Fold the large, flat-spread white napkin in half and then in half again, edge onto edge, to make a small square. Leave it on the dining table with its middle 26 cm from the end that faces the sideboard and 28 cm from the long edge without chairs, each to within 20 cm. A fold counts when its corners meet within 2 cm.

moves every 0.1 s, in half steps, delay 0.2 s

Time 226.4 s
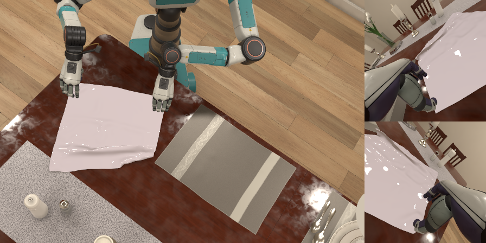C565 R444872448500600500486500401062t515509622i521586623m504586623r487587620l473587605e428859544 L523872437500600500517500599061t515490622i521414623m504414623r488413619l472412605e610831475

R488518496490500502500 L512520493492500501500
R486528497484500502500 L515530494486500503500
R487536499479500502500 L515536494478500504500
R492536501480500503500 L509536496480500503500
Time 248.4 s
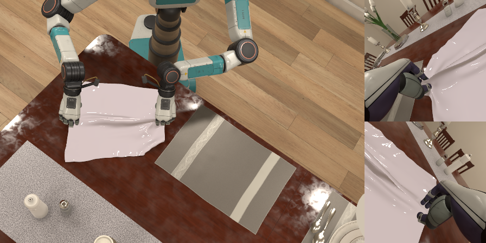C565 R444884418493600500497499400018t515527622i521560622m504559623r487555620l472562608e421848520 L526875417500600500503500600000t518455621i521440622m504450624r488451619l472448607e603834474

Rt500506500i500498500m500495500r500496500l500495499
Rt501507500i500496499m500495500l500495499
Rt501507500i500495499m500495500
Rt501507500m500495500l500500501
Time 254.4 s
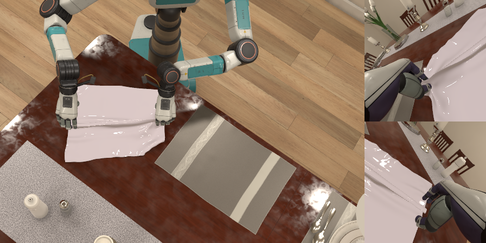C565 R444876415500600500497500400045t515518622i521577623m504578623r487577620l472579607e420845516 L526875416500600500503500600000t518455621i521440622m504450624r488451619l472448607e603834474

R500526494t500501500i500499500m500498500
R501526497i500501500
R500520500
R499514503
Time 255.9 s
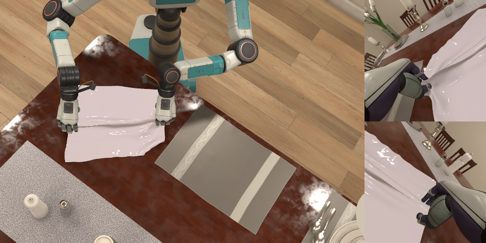C565 R444884413500600500497500400028t515525622i521569623m504568623r487568620l472571608e422849516 L526875417500600500503500600000t518455621i521440622m504450624r488451619l472448607e603834474

R500502496t500505500i500494499m500494500r500494500l500495500
R500502496t500505500i500494499m500494500r500494500l500496500
R500502494t500505500m500494500r500494500l500497500
R500502494t500505500m500494500r500494500l501496500
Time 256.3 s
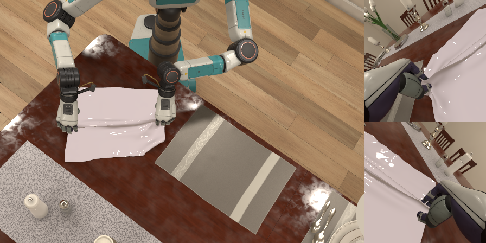C565 R444884411500600500497500400017t515529622i521562623m504560623r487561620l472564608e423849514 L526875417500600500503500600000t518455621i521440622m504450624r488451619l472448607e603834474

R500502494t500506500i500497500m500494500r500494500
R500504494t500506500i500495499m500493500r500494500l500496500
R500504496t500507499m500494499r500495500l500495499
R501504497t501503499i500495499l500495499
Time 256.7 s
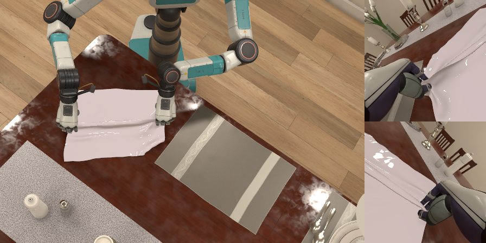C565 R443884410500600500497500400007t515534623i521558622m504553624r487553620l473559608e423849513 L526875417500600500503500600000t518455621i521440622m504450624r488451619l472448607e603834474

R501504497t501503499i500495499
Rm501497499l500500501
R500504500i500495498
Rt501508498i500498500m501497499l500499500
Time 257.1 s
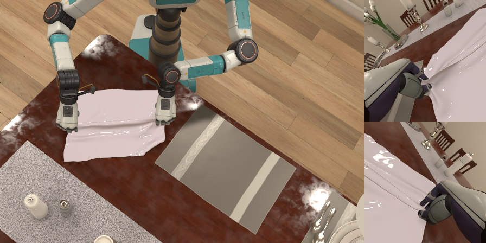C565 R444884409500600500497500400003t514534623i521554621m503550624r487548620l472553607e424849512 L526875417500600500503500600000t518455621i521440622m504450624r488451619l472448607e603834474

Rt502513496i499496499m501496498l500496499
Rt502516494i499494498m500495497
hold
hold
Rm501495498
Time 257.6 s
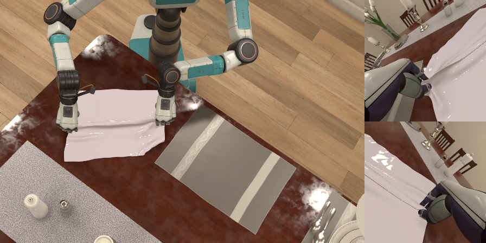C565 R444884409500600499497499400000t515536622i521552620m504549624r487548620l472551606e424849512 L526875417500600500503500600000t518455621i521440622m504450624r488451619l472448607e603834474

hold
R499500503 L500498500
R499494503 L499494498
R499484503 L500490496
R499472503 L500488496
R498466507500498500500 L500486494
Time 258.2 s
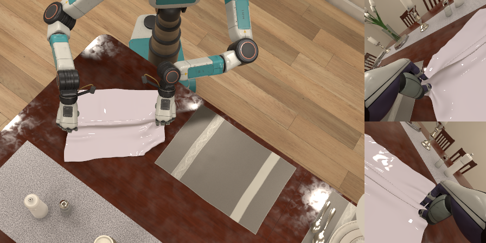C565 R444883409500600500497500400000t514536622i521551620m503549624r487548620l472550606e424849512 L526874416500600500503500600000t518455621i521440622m504450624r488451619l472448607e603834474

R498464511 L500484494500498500500
R494468513 L500486494
R496472512 L500488496
R496478512502498499500 L503492497
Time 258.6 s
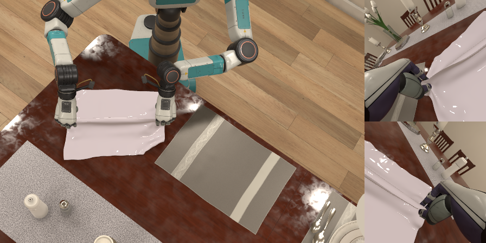C565 R443876411500600499498499400000t514536622i521551620m503549624r487548620l472550606e421846513 L525871415500600500502500600000t518455621i521440622m504450624r488451619l472448607e602832473

R495482510 L501494497
R498490505 L501494497
R499496503
hold
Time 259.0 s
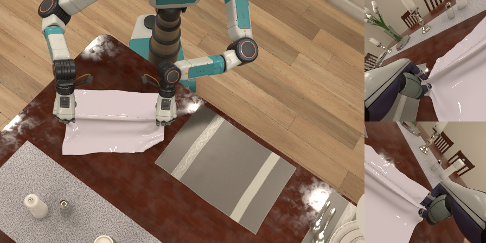C565 R442872413500600500499500400000t514536622i521551620m503549624r487548620l472550606e419843514 L526870414500600500502500600000t518455621i521440622m504450624r488451619l472448607e602831473

R500498500
hold
R501492502498500501500 L501492502498498501500e503492497
R500478504 L501480504
R500460504498500501500 L501464504497500499500
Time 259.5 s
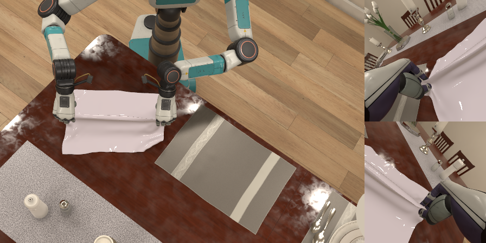C565 R442872413500600500499500400000t514536622i521551620m503549624r487548620l472550606e419843514 L526869414500600500502500600000t518455621i521440622m504450624r488451619l472448607e602831473

R501444502496500500500 L501448502496500500500
R502434499494500500500 L501436497494500500500
R502430495489500500500 L505432490489500500500
R502428489485500499500 L504430483487500501500e507464491
